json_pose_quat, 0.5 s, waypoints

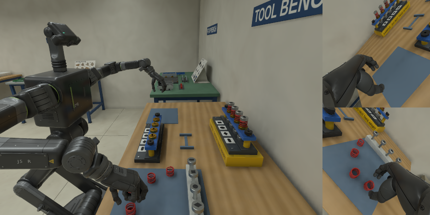R 439 -445 905, 0 0 -100, 95 30 0, 45, tips 15 16 124, 24 76 125, 7 76 125, -10 41 67, -21 40 59. L 455 417 1022, 1 0 -100, -96 29 -1, 50, tips 15 -14 124, 24 -80 125, 6 -80 125, -10 -40 66, -21 -39 60. Base. Camera 591 -853 1359, -9 93 -35, 100 8 -4
{"right": {"position": [0.439, -0.445, 0.905], "rotation": [0.000, 0.591, 0.806, 0.000], "gripper": 0.045, "thumb": [0.015, 0.016, 0.124], "index": [0.024, 0.076, 0.125], "middle": [0.007, 0.076, 0.125], "ring": [-0.010, 0.041, 0.067], "little": [-0.021, 0.040, 0.059]}, "left": {"position": [0.455, 0.417, 1.022], "rotation": [0.002, -0.596, 0.803, -0.002], "gripper": 0.050, "thumb": [0.015, -0.014, 0.124], "index": [0.024, -0.080, 0.125], "middle": [0.006, -0.080, 0.125], "ring": [-0.010, -0.040, 0.066], "little": [-0.021, -0.039, 0.060]}, "base": [0.000, 0.000, 0.000]}

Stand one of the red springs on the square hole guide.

{"right": {"position": [0.440, -0.445, 0.867], "middle": [0.007, 0.077, 0.125]}, "left": {"little": [-0.022, -0.039, 0.060]}}
